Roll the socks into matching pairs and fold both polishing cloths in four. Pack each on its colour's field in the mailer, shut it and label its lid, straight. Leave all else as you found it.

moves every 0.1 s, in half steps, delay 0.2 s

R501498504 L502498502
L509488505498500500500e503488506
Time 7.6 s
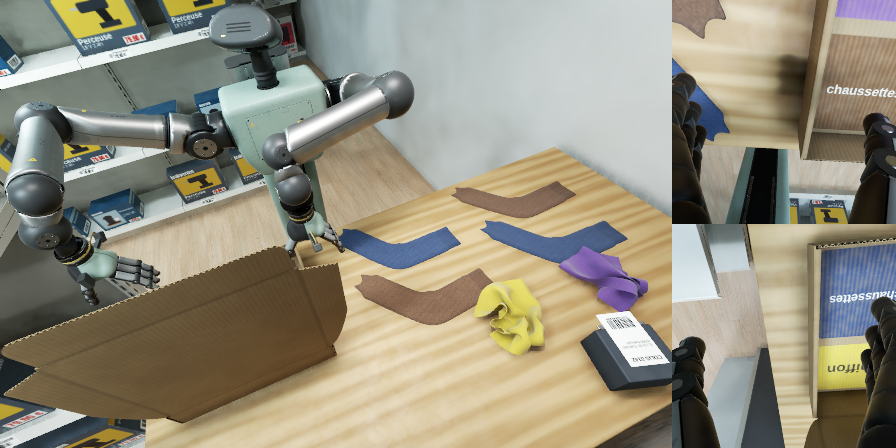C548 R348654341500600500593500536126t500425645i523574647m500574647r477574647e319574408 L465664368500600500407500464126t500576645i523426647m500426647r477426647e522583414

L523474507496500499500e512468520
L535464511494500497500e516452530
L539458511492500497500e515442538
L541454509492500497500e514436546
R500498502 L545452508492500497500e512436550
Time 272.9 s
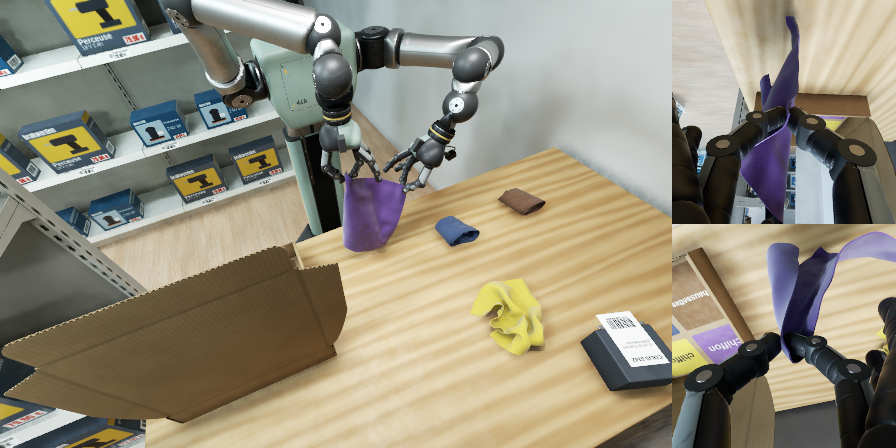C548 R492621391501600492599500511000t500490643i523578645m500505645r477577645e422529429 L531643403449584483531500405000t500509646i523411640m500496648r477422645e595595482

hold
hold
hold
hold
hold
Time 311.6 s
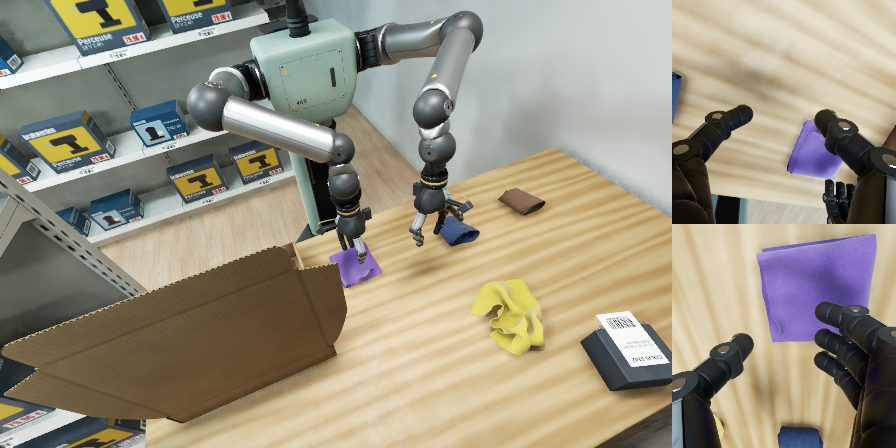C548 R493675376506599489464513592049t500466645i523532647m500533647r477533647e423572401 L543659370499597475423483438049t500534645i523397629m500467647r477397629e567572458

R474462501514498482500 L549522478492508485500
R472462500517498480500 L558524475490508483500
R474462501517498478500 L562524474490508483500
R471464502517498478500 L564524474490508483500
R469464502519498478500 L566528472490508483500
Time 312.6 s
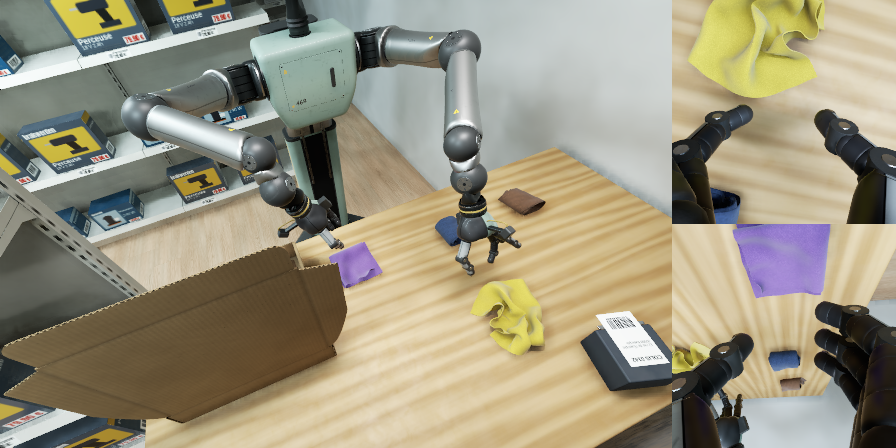C548 R480657376542589516464500593049t500466645i523532647m500533647r477533647e386574402 L575673355521589459412498452049t500534645i523397629m500467647r477397629e568581455

R470478500512500471500 L555522481490506485500e508552501
R474482501512500473500 L550522486492506487500e504544501
R475484503509500475500 L540516485493506489500
R478486501509500477500 L523508491495504493500
R478490501509500477500
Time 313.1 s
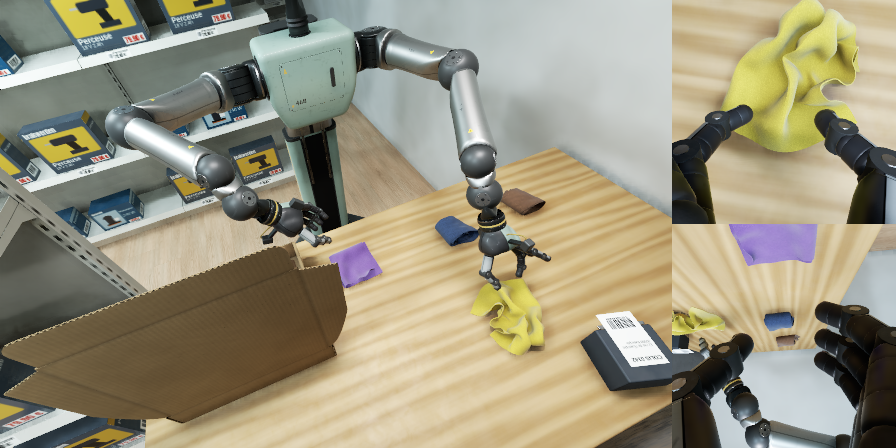C548 R472650376565571525464500593049t500466645i523532647m500533647r477533647e366583409 L591680348530581451410508458049t500534645i523397629m500467647r477397629e568593454

R480490501509500479500
R484492500506500483500
R492496501503500490500
hold
hold
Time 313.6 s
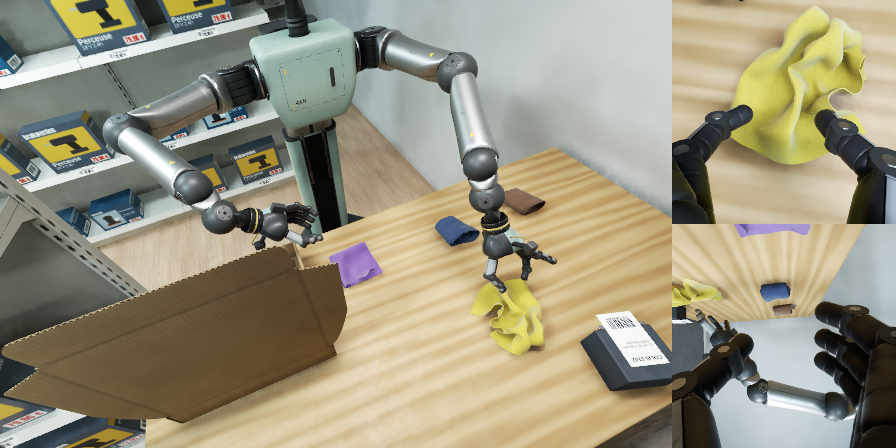C548 R467648375576558529464500593049t500466645i523532647m500533647r477533647e359589412 L592680347531580449410509458049t500534645i523397629m500467647r477397629e569593454

hold
hold
R501498504
R503498504
hold
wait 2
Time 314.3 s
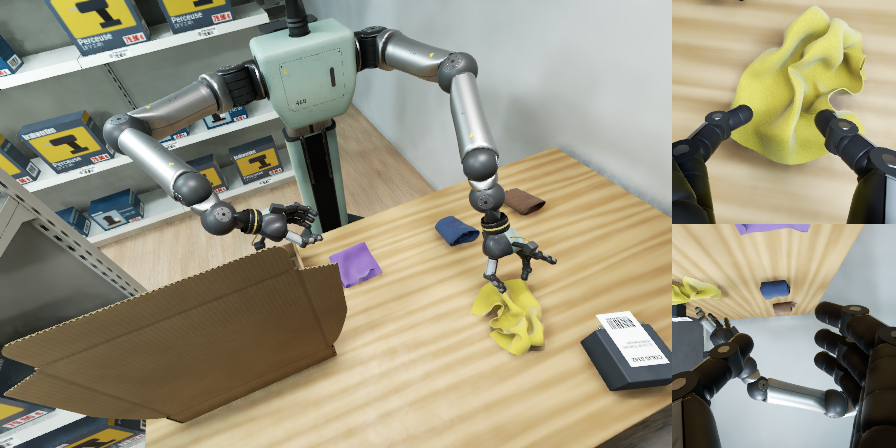C548 R467648375576558529464500593049t500466645i523532647m500533647r477533647e359589413 L592680347531580449410509458049t500534645i523397629m500467647r477397629e569593454

L500508500
L499518496500498498500t500499500m500501500
L497526494
L497526492500498498500
L497526492501498496500t500496499i500502501m500505499
L497528494501498496500t500499500i500500501m500501500
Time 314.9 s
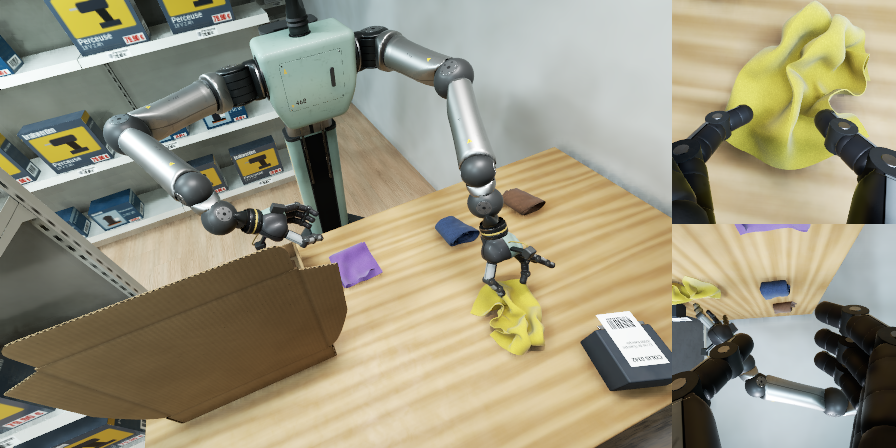C548 R467648375576558529464500593049t500466645i523532647m500533647r477533647e359589413 L591685345532580450410510457048t500534645i523397629m500468647r477397629e564598451

L501528494501496496500
L503528494
L501528494500498498500
L502530498500498498500
L504530503500498498500e430568483
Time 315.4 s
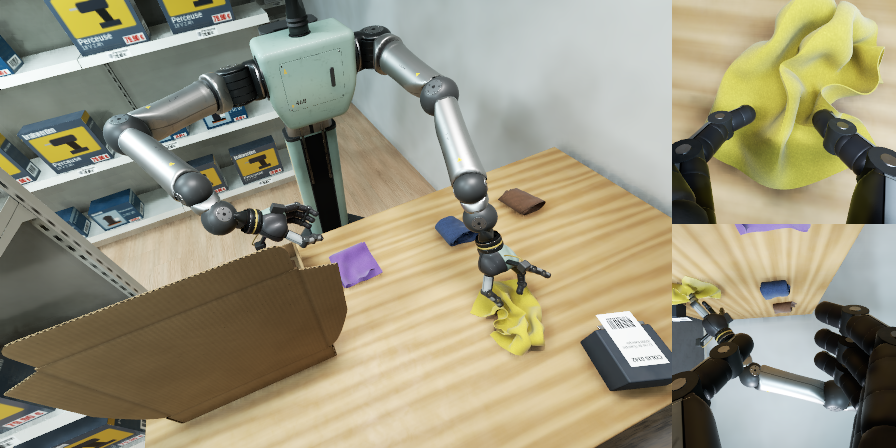C548 R467648375576558529464500593049t500466645i523532647m500533647r477533647e359589413 L591692343536580452411512455046t500533645i523398629m500469647r477397629e556606448

L502520500
L496506501
hold
hold
Lt500499500m500502500
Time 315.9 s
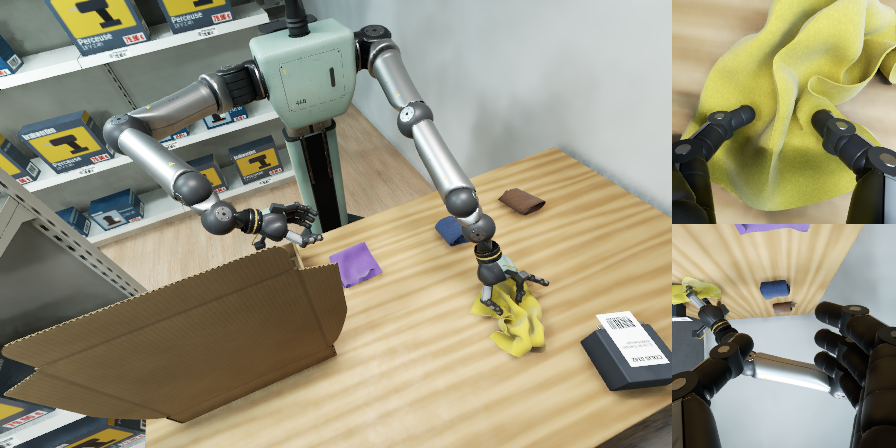C548 R467648376576558529464500593049t500466645i523532647m500533647r477533647e359589413 L592698340537580452412514455044t500531645i523397629m500469647r477397629e541619445

Lt500500501m500501500
Lt500496500i500502502m500506499r500501501
Lt500492498i500504504m500512497r500504503
Lt500488497i500506505m500517495r500507506
Lt500489497i500506505m500515496r500507505
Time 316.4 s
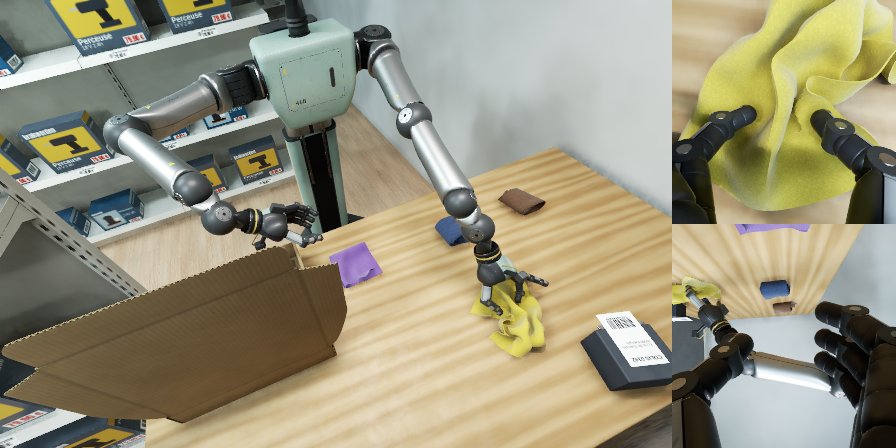C548 R467648375576558529464500593049t500466645i523532647m500533647r477533647e359589413 L592698340537580452412513455040t500530645i523398630m500472646r477398630e541619445

Lt500503501i500497497m500494502r500496497
Lt500504502m500493504
L499494508t500503502m500495503
Lt500497500i500501501m500506499r500500499
Lt500493498i500506505m500513496r500504503
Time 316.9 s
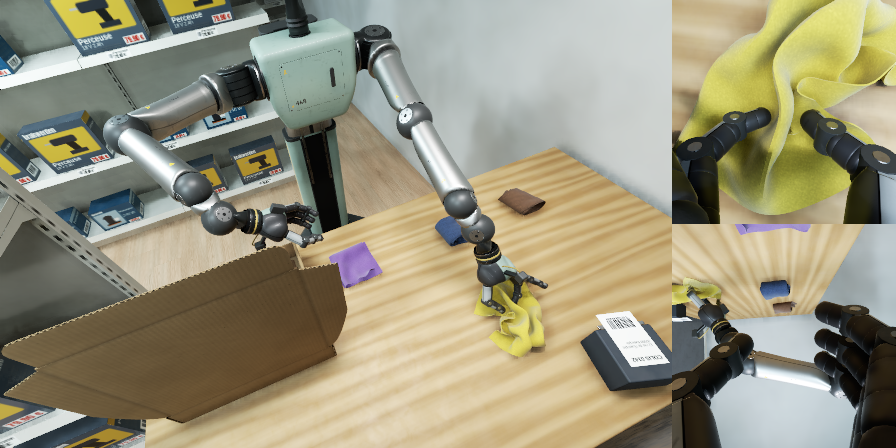C548 R467648375576558529464500593049t500466645i523532647m500533647r477533647e359589413 L592698341537580452412514454028t500524644i523399630m500478646r477398630e541619445

Lt500491498m500515495r500507506
Lt500491498i500506505m500512496r500506505
Lt500493499i500506505m500508498r500505503
Lt500494499i500507505m500506499r500504503
Lt500494499i500507505m500505499
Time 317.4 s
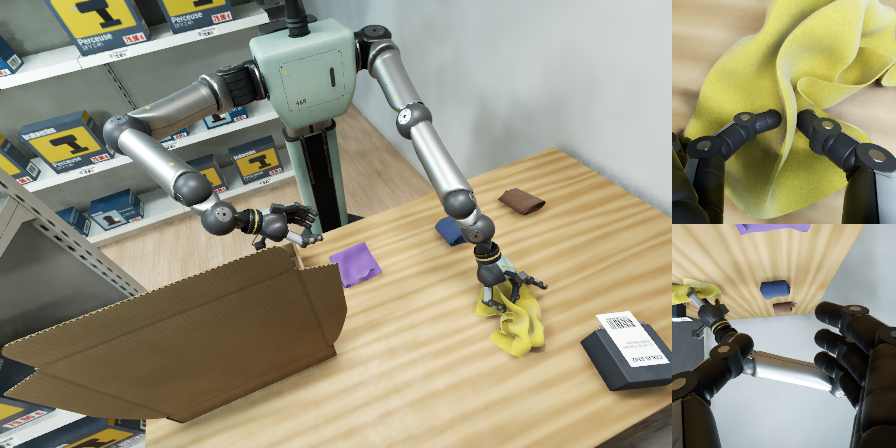C548 R467648375576558529464500593049t500466645i523532647m500533647r477533647e359589413 L592699340537580452412514455005t500516642i523404635m500493641r477407637e541620445

Li500506504m500505499r500505503
Lt500494499i500506504m500506499r500502501
hold
Lt500494498m500507497r500502501
Lt500493498i500501500m500508497r500504502
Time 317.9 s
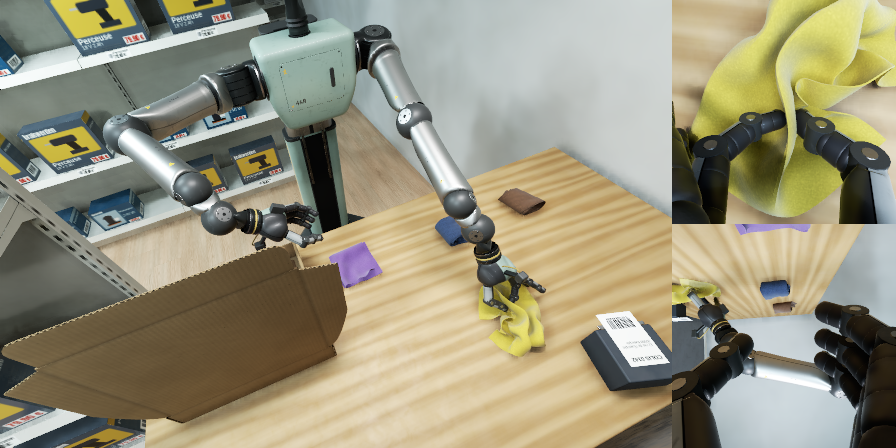C548 R467648375576558529464500593049t500466645i523532647m500533647r477533647e359589413 L592698340537580452412514454001t500513643i523413641m500495643r477413641e541619445

hold
Lr500504502
Lt500492497i500503501m500509496r500504502
Li500504502r500504502
Li500504502
Li500504502r500503501
hold
